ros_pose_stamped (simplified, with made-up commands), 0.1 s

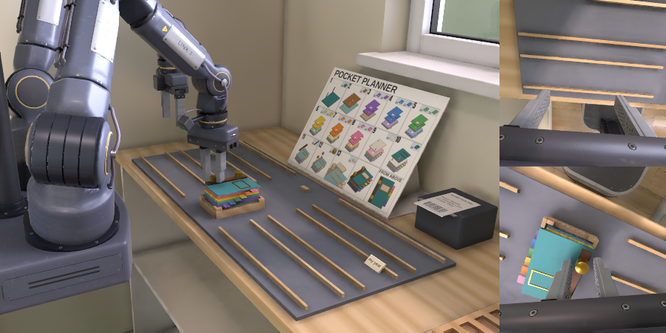R 412 31 84, 0 0 -100, -48 88 0, 28. L 414 281 160, -1 0 -100, 1 -100 0, 85. Base. Camera -88 -1059 552, 45 82 -35, 88 -48 1
right_pose: {position: {x: 0.4124, y: 0.0309, z: 0.0836}, orientation: {x: -0.249, y: 0.968, z: -0.001, w: 0.001}}
right_gripper: {position: 0.0280}
left_pose: {position: {x: 0.4136, y: 0.2807, z: 0.1598}, orientation: {x: 1.000, y: 0.003, z: -0.003, w: 0.002}}
left_gripper: {position: 0.0850}
base: {forward: 0.0000, left: 0.0000, turn_left: 0.000}

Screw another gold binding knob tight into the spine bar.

right_pose: {position: {x: 0.4118, y: 0.0302, z: 0.0840}, orientation: {x: -0.306, y: 0.952, z: -0.001, w: 0.001}}
right_gripper: {position: 0.0318}
left_pose: {position: {x: 0.4135, y: 0.2805, z: 0.1598}, orientation: {x: 1.000, y: 0.003, z: -0.003, w: 0.001}}
base: {forward: 0.0001, left: -0.0001, turn_left: 0.000}
